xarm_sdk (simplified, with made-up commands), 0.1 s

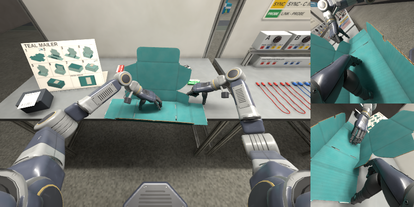R 580 -234 895, 5 11 -99, 34 93 12, 72, tips 15 -12 123, 15 106 123, 6 43 74, -10 40 66, -22 39 60. L 531 31 875, 1 -2 -100, -4 100 -2, 96, tips 16 9 123, 21 -104 125, 4 -106 125, -12 -107 121, -28 -104 102. Base. Head 0 49. Camera 111 0 1399, 66 0 -75, 0 -100 0
right.set_servo_cartesian([580.4, -234.2, 895.4, 173.3, 0.5, 160.0])
right.set_gripper_position(637)
right.move_thumb(14.7, -12.4, 122.8)
right.move_index(15.1, 105.7, 123.3)
right.move_middle(6.1, 43.3, 74.2)
right.move_ring(-9.9, 40.2, 66.4)
right.move_little(-21.5, 38.7, 59.8)
left.set_servo_cartesian([531.1, 31.4, 875.4, -178.6, 0.5, -177.9])
left.set_gripper_position(850)
left.move_thumb(15.5, 9.3, 122.8)
left.move_index(20.7, -104.1, 124.7)
left.move_middle(4.0, -105.9, 125.2)
left.move_ring(-12.2, -106.7, 121.2)
left.move_little(-28.0, -104.4, 102.2)
base.move(0.0, 0.0, 0.0)
head.move(0.1, 48.7)

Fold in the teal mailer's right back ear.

right.set_servo_cartesian([556.3, -220.8, 898.8, 171.9, 0.1, 160.9])
right.set_gripper_position(638)
right.move_thumb(14.7, -12.5, 122.7)
right.move_index(15.1, 104.7, 123.4)
right.move_middle(6.2, 43.9, 74.7)
right.move_ring(-10.1, 40.3, 66.4)
right.move_little(-21.1, 38.6, 60.3)
left.set_servo_cartesian([529.1, 33.0, 866.2, -179.9, -0.1, -178.5])
left.set_gripper_position(847)
left.move_thumb(15.4, 8.3, 123.1)
left.move_index(20.7, -105.4, 124.4)
left.move_middle(5.0, -105.9, 126.2)
left.move_ring(-12.1, -106.6, 121.2)
left.move_little(-28.0, -104.6, 102.3)
head.move(0.0, 48.7)
